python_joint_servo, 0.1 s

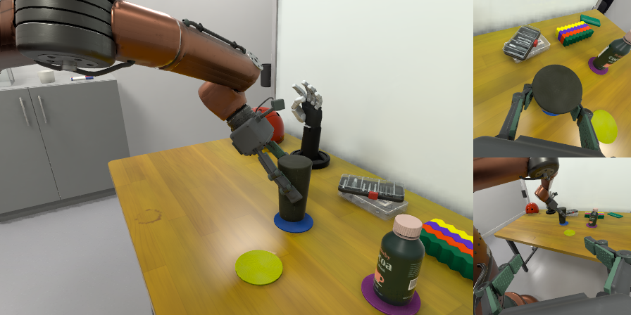R joints 19 34 10 142 -93 80 -24, 387 -70 254, 32 87 -38, 95 -28 14, 138. L joints 112 3 127 98 -54 -68 88, 690 448 86, 65 -1 -76, -2 -100 0, 68. Torso joints 280. Camera 759 -174 423, -29 87 -40, 95 30 -2
right.servo_j([0.336, 0.600, 0.179, 2.485, -1.632, 1.389, -0.426])
right.gripper.move(0.138)
left.servo_j([1.958, 0.054, 2.218, 1.708, -0.937, -1.180, 1.541])
left.gripper.move(0.068)
torso.move(0.280)

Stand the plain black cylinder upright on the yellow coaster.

left.servo_j([1.967, 0.052, 2.214, 1.714, -0.944, -1.183, 1.544])
left.gripper.move(0.058)
